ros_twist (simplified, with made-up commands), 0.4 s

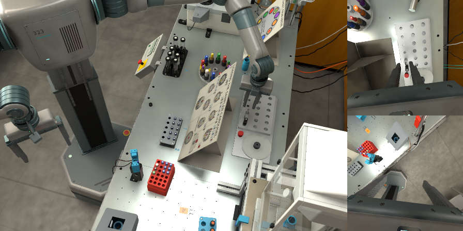R 493 -170 1304, 0 0 -100, 0 -100 0, 128. L 493 667 1028, -2 -1 -100, 67 74 -1, 30. Base. Camera 1128 -26 2254, -50 24 -83, 44 90 0

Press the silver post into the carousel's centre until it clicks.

right_twist: {linear: {x: -0.001, y: 0.000, z: 0.000}, angular: {x: 0.00, y: 0.00, z: 0.00}}
right_gripper: {position: 0.128}
left_twist: {linear: {x: 0.000, y: 0.000, z: 0.000}, angular: {x: 0.00, y: 0.00, z: 0.00}}
left_gripper: {position: 0.030}
cmd_vel: {linear: {x: 0.000, y: 0.000}, angular: {z: 0.000}}
